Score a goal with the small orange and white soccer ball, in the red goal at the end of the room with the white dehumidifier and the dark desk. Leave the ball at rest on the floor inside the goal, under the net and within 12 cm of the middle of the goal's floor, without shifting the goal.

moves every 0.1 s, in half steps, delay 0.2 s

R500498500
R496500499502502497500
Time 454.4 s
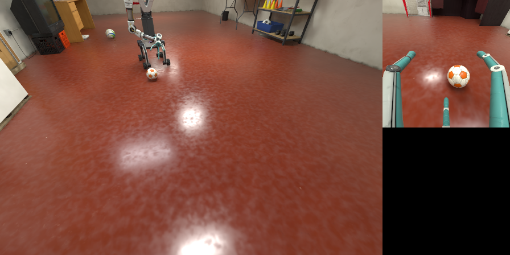C541 R387668814502545411410540518175t500404700i583548700m417548700e300608874

R486504496506504492500
R475512490510508485500
R464518485514510478500
R454524479518512473500
R449528475520514467500
R443530474522516464500
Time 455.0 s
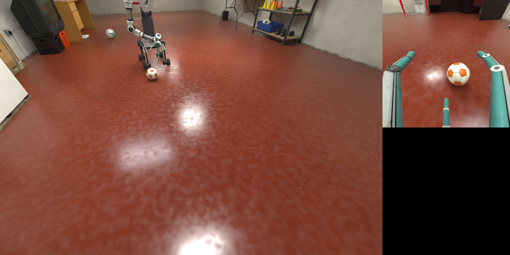C541 R383671813502550414415546524175t500404700i583548700m417548700e294607873

R441532473525518463500
R441532473525518463500
R445534470523518465500
R445536470523516465500
R446536469522516464500
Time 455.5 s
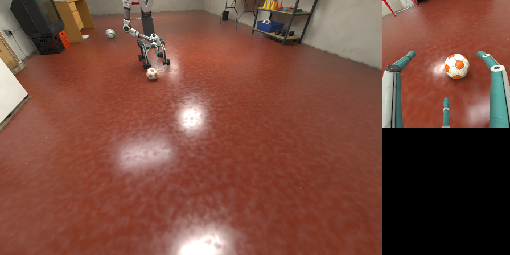C541 R371678807507563422432560542175t500404700i583548700m417548700e281604871

R449538465523516462500
R451540465523518462500
R459542465523516465500
R466542465522516467500
R476536467519514472500
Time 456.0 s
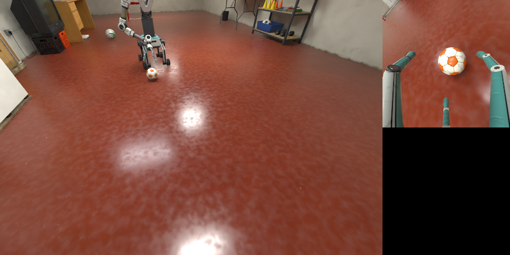C541 R361687801516572432454566559175t500404700i583548700m417548700e269599868

R487530472516512477500
R495520479510506485500
R498510489506504492500
hold
R500498500501500498500
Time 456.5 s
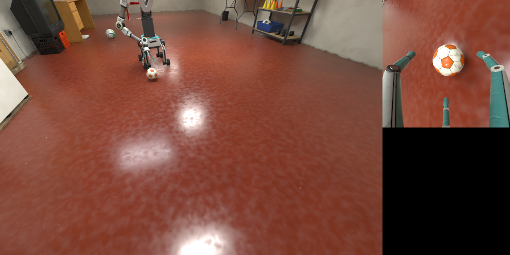C541 R358695796523576439471565570175t500404700i583548700m417548700e266597865

hold
hold
R504514493
R507532483
R512556467
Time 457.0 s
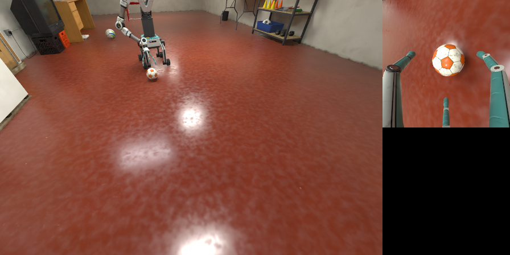C541 R358695796524576440472565571175t500404700i583548700m417548700e266597865

R513570456
R517578446
R519582443
R522578442
R521572447
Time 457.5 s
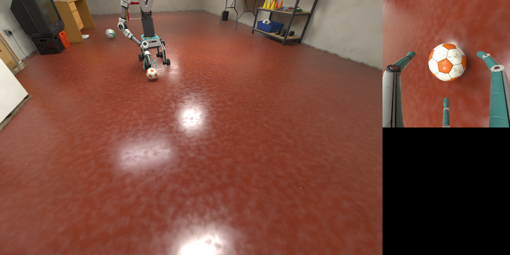C541 R360706789524576440472565571175t500404700i583548700m417548700e274601862

R518560455
R515550460t500503500i498499500m502499500
R511538469t500508500i493496500m507496500
R508526477t500512500i490494500m510494500
R506514487t500511500i490495500m510495500
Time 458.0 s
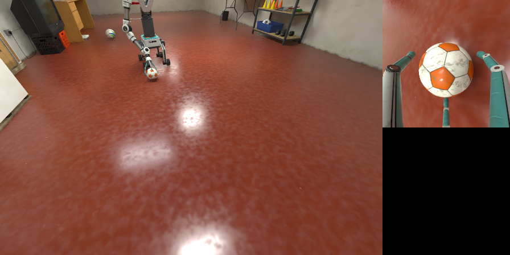C541 R364721779524576440472565571175t500405700i583548700m417548700e290605857

R502506494t500511500i490495500m510495500
Rt500511500i491495500m509495500
Rt500498500i501500500m509494500
Rt500510502i487491503m511493502
Rt500524503i471483503m525486503
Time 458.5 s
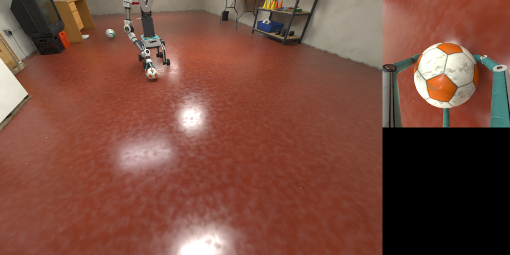C541 R366725775524576440472565571146t500419699i570541699m433539699e295606854

Rt500535502i458477501m536480502
Ri460476501m537479501
Rt500531502i460474501
R499496502
R499486502500498500500
R499470504497496501500
R497446508496494499500
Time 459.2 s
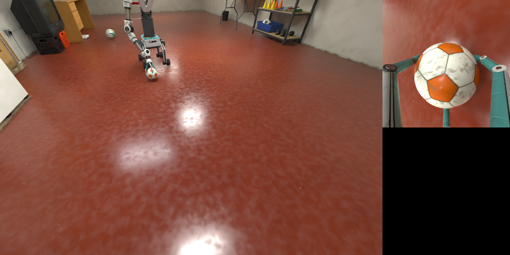C541 R366724775524576440472565571142t500422699i568541700m435539700e295605855

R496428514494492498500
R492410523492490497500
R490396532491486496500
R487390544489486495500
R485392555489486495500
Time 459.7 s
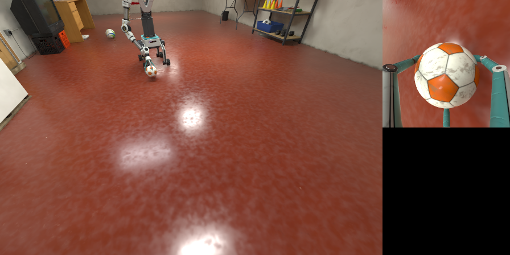C541 R365713778528574439469567567142t500423699i568541700m435539700e281602857

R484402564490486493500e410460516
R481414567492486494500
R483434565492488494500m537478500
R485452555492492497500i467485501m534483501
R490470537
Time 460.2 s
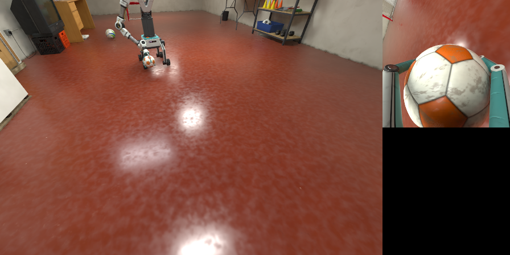C541 R362693789536569438465572560127t500430700i562532700m439535700e262594860

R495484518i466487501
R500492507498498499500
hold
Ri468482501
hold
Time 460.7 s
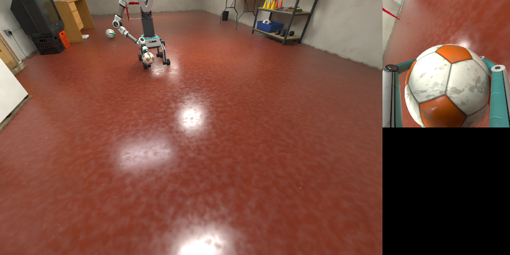C541 R361688795539567437464574557127t500429700i560536699m440535699e259592862

B501500500
B504500500
B508500500
B513500500
B518500500
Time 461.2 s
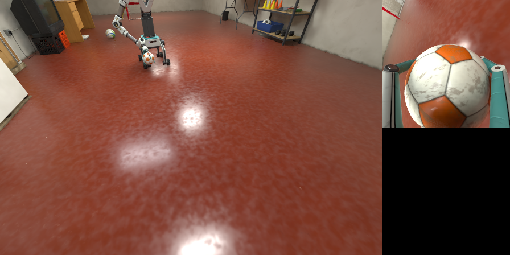C541 R361688794539567437464575556127t500429700i560535699m440535699e259592861

B522500500
B526500501
B531501501
B535501501
B539501500
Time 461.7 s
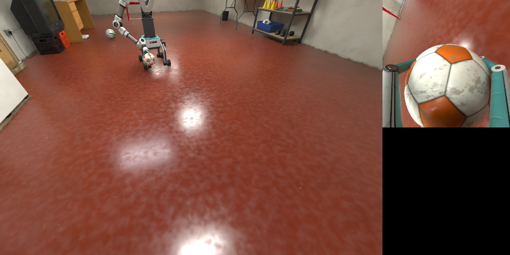C541 R366688785539567437464575556127t500429700i560535699m440535699e264592850

B543500500
B547500501
B550500501
B554501501
B557501501
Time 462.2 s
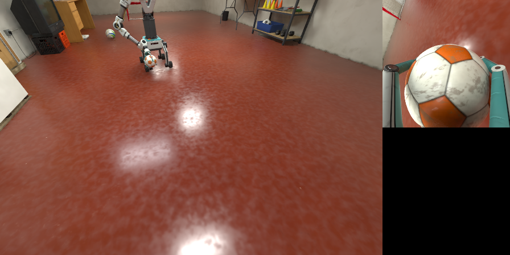C541 R375688765540567437464575556127t500429700i560535699m440535699e274592829

B560501501
Ri467484502 B563500501
B566500501
B569501501
B571501501
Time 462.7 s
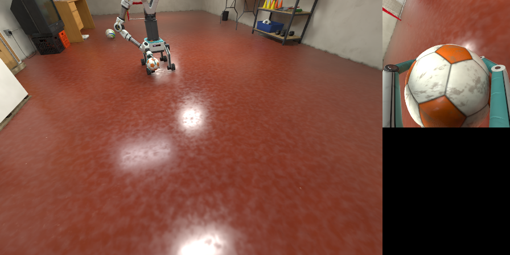C541 R388688737540567437464575556127t500429700i560535699m440535699e287592801

B573501501
B574501501
B576501501
B577501501
B579501501
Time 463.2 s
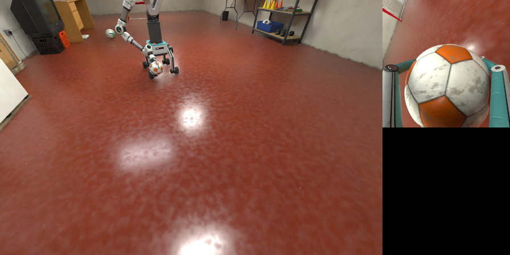C541 R404688704540567437464574556127t500430700i560535699m440535699e303592766

B580501501
B580501501
B580500501
B580500501
B580501502
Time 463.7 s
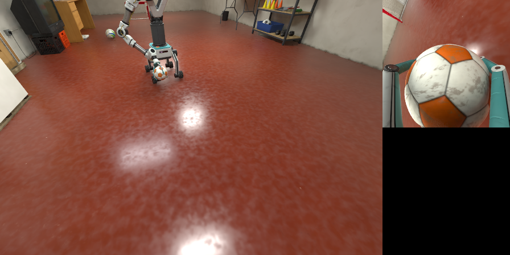C541 R422688667540567437464574556127t500430700i560535699m440535699e321592729

B579501502
B579501501
B578501501
B576501501
B574501501
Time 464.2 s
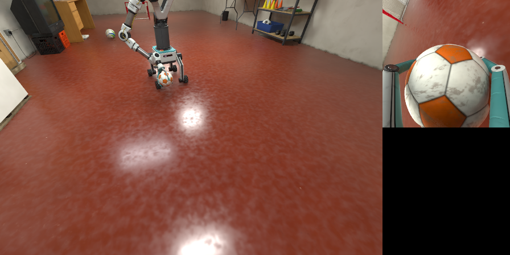C541 R440688630541567437463574556127t500430700i560535699m440535699e339592692

B573501501
B571501501
B569501501
B566500501
B564500501
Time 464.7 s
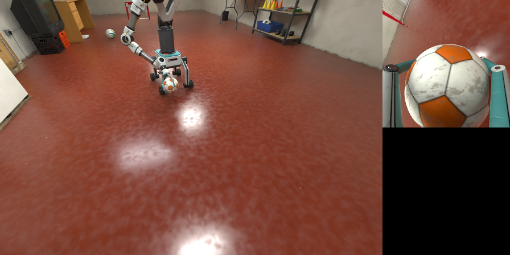C541 R457688596541567438463574556127t500430700i560535699m440535699e355592658

B561501501
B558501501
B554501501
B550500501
B547500501
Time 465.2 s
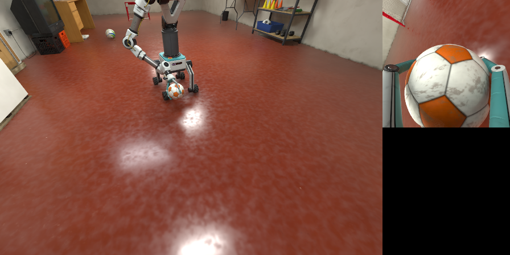C541 R470688570541567438463574556127t500430700i560535699m440535699e367592635

B543500500
B540501500
B535501500
B531501501
B527500501
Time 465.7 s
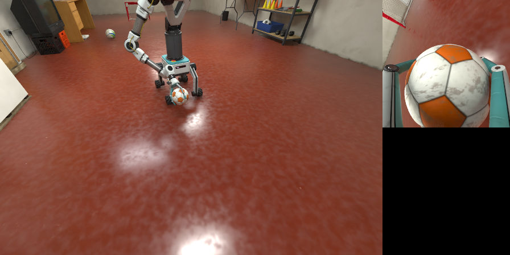C541 R482688547541567438463575555127t500430700i560535699m440535699e379592610

B523500500
Rt500522501m534483502 B518500500
B513500500
B509500500
hold
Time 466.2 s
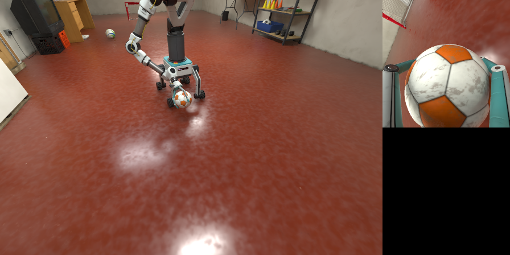C541 R487688536541567438463574555127t500429700i560535699m440535699e384592600

B503500500
B506500500
B513500500
R500498500 B520500500
B526500499
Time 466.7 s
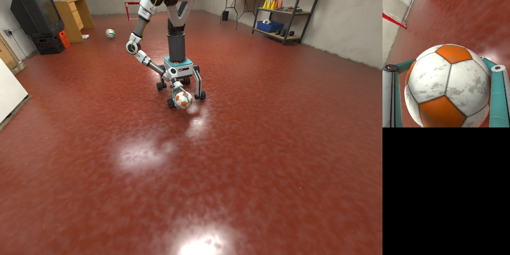C541 R488688533541567438463574555127t500429700i560535699m440535699e385592597

B532501499
B538501499
B544501499
Ri466484502 B549500498
B554500498
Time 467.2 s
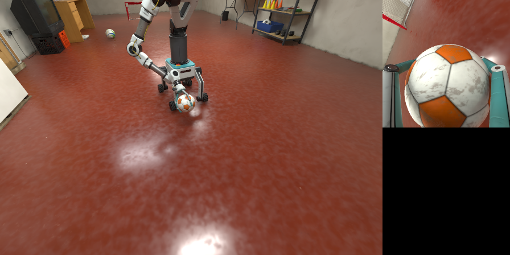C541 R495688519541567438463575555127t500429700i560535699m440535699e393592581

B559500499
B563501499
B567501498
B570501498
B572501498
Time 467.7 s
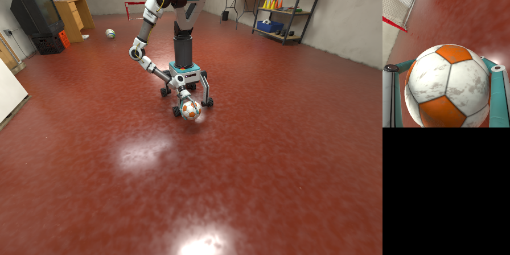C541 R506688495541567438463575556127t500430700i560535699m440535699e402592560

B574501498
B576501498
B578500498
B578500498
B578501498
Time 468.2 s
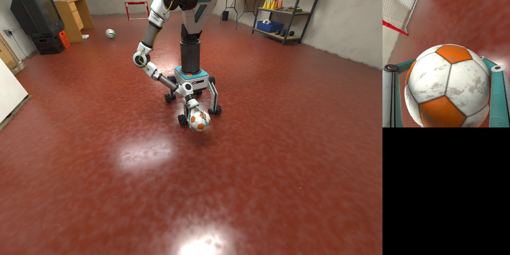C541 R521688462540567437464575556127t500430700i560535699m440535699e418592527

B577501498
B576501498
B575501498
B573501498
B570501498
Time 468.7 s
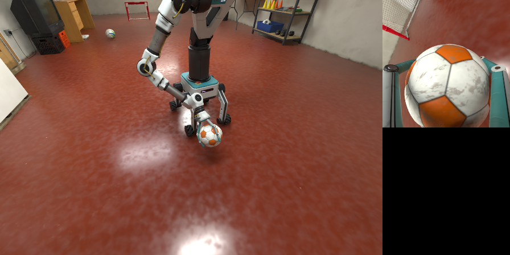C541 R538688422540567437464574556127t500430700i560535699m440535699e438592485

B566500498
B562500498
B559500498
B554501499
B549501499
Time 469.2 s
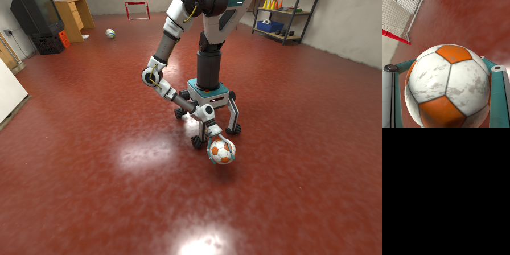C541 R552688390539567437464574557127t500430700i560535699m440535699e451592455

B544501499
B539500499
B532500499
B526500499
Rt499521501m535483502 B520500499
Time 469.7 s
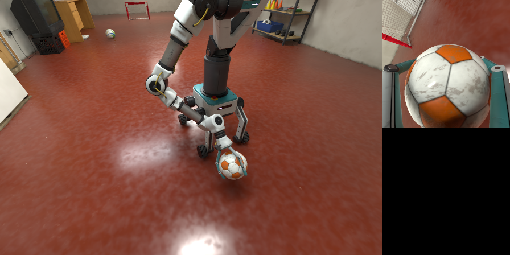C541 R561688369539567437465574557127t500430700i560535699m440535699e460592435

B514500500
B507500500
hold
hold
hold
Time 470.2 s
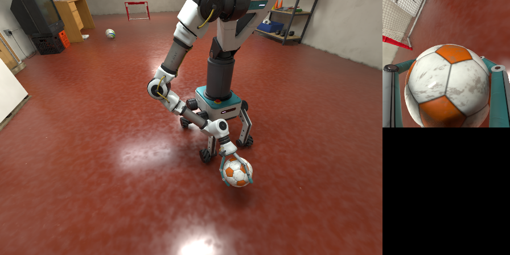C541 R564688362539567437465574557127t500429700i560535699m440535700e462592429

hold
B502500500
B506500500
B511500500
B517500500
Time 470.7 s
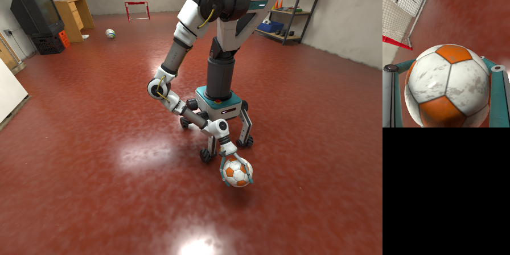C541 R564688361539567436465575557127t500429700i560535699m440535700e463592429

B523500499
B529500499
Rt499521501i466485502 B535501499
B540501499
Rt499521501 B545501499
